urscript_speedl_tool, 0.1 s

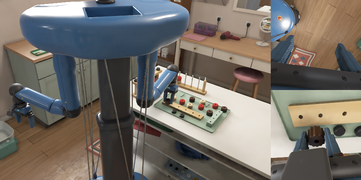R 238 908 1363, -6 100 -8, 84 0 -54, 39. L -623 904 1103, 0 100 0, -90 0 43, 94. Base. Camera 1768, 1 52 86, 100 -2 0

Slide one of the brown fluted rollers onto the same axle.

speedl(in_tool([0.104, -0.006, -0.041, -0.03, 0.04, -0.43]), a=5) # right
rq_move(176) # right
speedl(in_tool([0.000, 0.000, 0.000, 0.00, 0.00, 0.00]), a=5) # left
rq_move(0) # left
set_base([0.000, 0.000, 0.00])
